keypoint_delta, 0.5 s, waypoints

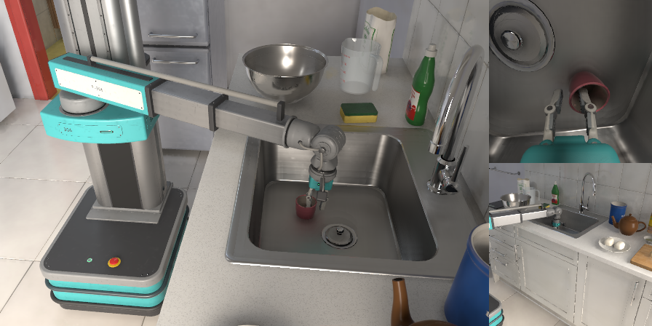R 183 761 891, -8 100 -1, -99 -8 10, 24. Camera 1537, 0 57 82, 100 1 0

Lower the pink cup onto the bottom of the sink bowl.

R500380500
